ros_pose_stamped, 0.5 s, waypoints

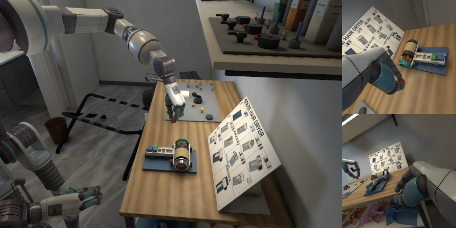R 383 3 67, 8 86 -50, 97 5 25, 6, tips 22 45 153, 30 71 155, 6 71 154. L 513 460 138, -7 2 -100, -88 46 7, 2, tips 21 -42 154, 24 -74 156, 9 -55 83. Base. Camera 817 -338 728, -31 77 -56, 92 38 2
right_pose: {position: {x: 0.3832, y: 0.0035, z: 0.0667}, orientation: {x: -0.549, y: -0.669, z: -0.415, w: 0.281}}
right_gripper: {position: 0.0060}
right_thumb: {thumb_x: 0.0216, thumb_y: 0.0447, thumb_z: 0.1532}
right_index: {index_x: 0.0298, index_y: 0.0712, index_z: 0.1547}
right_middle: {middle_x: 0.0058, middle_y: 0.0710, middle_z: 0.1543}
left_pose: {position: {x: 0.5127, y: 0.4597, z: 0.1384}, orientation: {x: 0.517, y: -0.855, z: -0.025, w: 0.027}}
left_gripper: {position: 0.0016}
left_thumb: {thumb_x: 0.0211, thumb_y: -0.0422, thumb_z: 0.1537}
left_index: {index_x: 0.0238, index_y: -0.0738, index_z: 0.1556}
left_middle: {middle_x: 0.0086, middle_y: -0.0546, middle_z: 0.0835}
base: {forward: 0.0000, left: 0.0000, turn_left: 0.000}

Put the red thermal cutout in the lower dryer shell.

right_pose: {position: {x: 0.3834, y: 0.0035, z: 0.0669}, orientation: {x: -0.548, y: -0.670, z: -0.415, w: 0.281}}
right_gripper: {position: 0.0063}
right_thumb: {thumb_x: 0.0217, thumb_y: 0.0452, thumb_z: 0.1526}
right_index: {index_x: 0.0298, index_y: 0.0715, index_z: 0.1548}
right_middle: {middle_x: 0.0058, middle_y: 0.0713, middle_z: 0.1546}
left_pose: {position: {x: 0.5105, y: 0.3300, z: 0.1348}, orientation: {x: 0.252, y: -0.967, z: 0.010, w: 0.011}}
left_gripper: {position: 0.0000}
left_thumb: {thumb_x: 0.0222, thumb_y: -0.0502, thumb_z: 0.1518}
left_index: {index_x: 0.0248, index_y: -0.0659, index_z: 0.1534}
left_middle: {middle_x: 0.0085, middle_y: -0.0545, middle_z: 0.0841}
